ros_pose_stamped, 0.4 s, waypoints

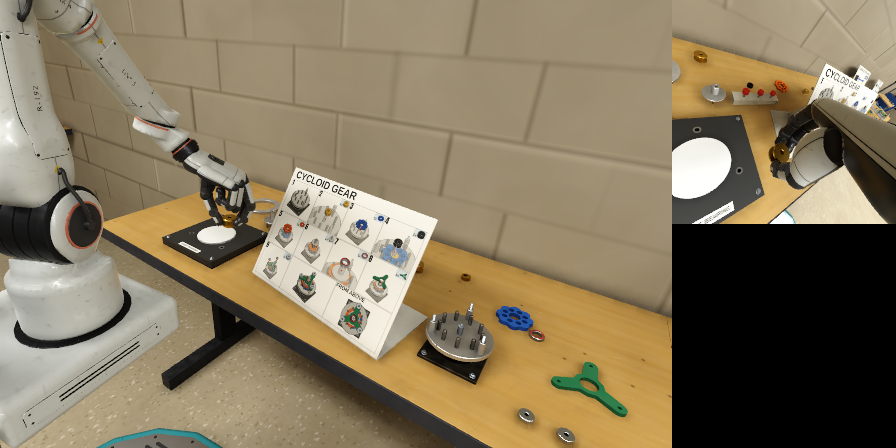R 475 22 132, 1 -2 -100, 58 -81 2, 25, tips 22 42 176, 33 90 178, 8 86 178, -15 60 80, -31 59 72. Base. Camera -213 -624 565, 81 39 -43, 46 -89 5
pose: {position: {x: 0.4753, y: 0.0222, z: 0.1318}, orientation: {x: 0.952, y: 0.305, z: 0.001, w: 0.009}}
gripper: {position: 0.0250}
thumb: {thumb_x: 0.0217, thumb_y: 0.0418, thumb_z: 0.1763}
index: {index_x: 0.0334, index_y: 0.0897, index_z: 0.1781}
middle: {middle_x: 0.0084, middle_y: 0.0865, middle_z: 0.1778}
ring: {ring_x: -0.0145, ring_y: 0.0604, ring_z: 0.0796}
little: {little_x: -0.0311, little_y: 0.0594, little_z: 0.0720}
base: {forward: 0.0000, left: 0.0000, turn_left: 0.000}

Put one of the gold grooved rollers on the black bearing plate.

pose: {position: {x: 0.4862, y: 0.0747, z: 0.1137}, orientation: {x: 0.953, y: 0.304, z: -0.002, w: 0.000}}
gripper: {position: 0.0103}
thumb: {thumb_x: 0.0218, thumb_y: 0.0500, thumb_z: 0.1746}
index: {index_x: 0.0326, index_y: 0.0858, index_z: 0.1768}
middle: {middle_x: 0.0091, middle_y: 0.0815, middle_z: 0.1762}
ring: {ring_x: -0.0148, ring_y: 0.0608, ring_z: 0.0795}
little: {little_x: -0.0305, little_y: 0.0593, little_z: 0.0719}
